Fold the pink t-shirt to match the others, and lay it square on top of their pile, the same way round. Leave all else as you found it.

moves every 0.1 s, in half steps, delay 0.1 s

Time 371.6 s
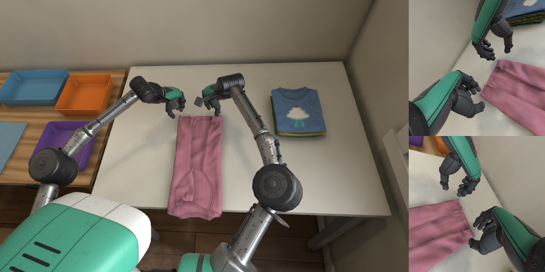C557 R490690403504600494446507584029t515525624i521569625m504569625r488569622l472571609e528642308 L457691403496600494445493417026t515474624i521433625m504433625r488432622l472430609e381656334

B521500499
B514500499
R501496496 B507500500
hold
hold
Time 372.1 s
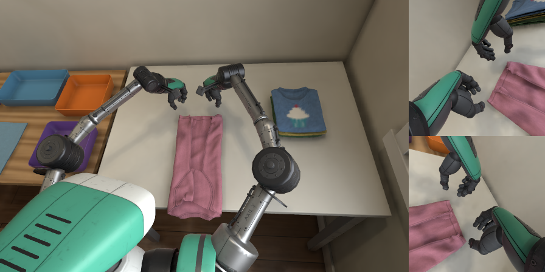C557 R491690411504600494446507584029t515525624i521569625m504569625r488569622l472571609e529642314 L457691411496600494445493417026t515474624i521433625m504433625r488432622l472430609e381656340

hold
hold
hold
hold
hold
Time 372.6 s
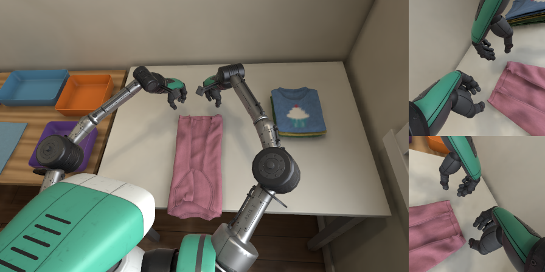C557 R491690410504600494446507584029t515525624i521569625m504569625r488569622l472571609e529642314 L457691411496600494445493417026t515474624i521433625m504433625r488432622l472430609e381656340

R500506500i500501501r500501499l500501500 L502506501t500502500i500498500m500498500r500498500l500498500
R501514503500498500500 L504514505500502500500
R502522504498498499500 L506520506499504502500m500498500
R499522504498498499500 L506522506499504502500
R501526503498498499500 L507524504499504502500
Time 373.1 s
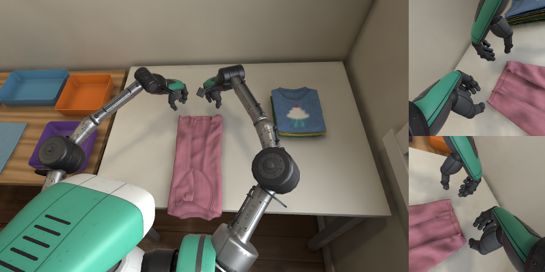C557 R491692411504600494446508584030t515525624i521570626m504569625r488570621l472571609e528643315 L458693412496600494444493417030t515476624i521431625m504431625r488431622l472428609e383657340

R501528503498496499500 L506526506499504502500
R502530504498496499500 L506528506497504501500
R501532503498496499500 L506530506497504501500
R501534503 L505532503499506502500
R499532502498498499500 L502532501
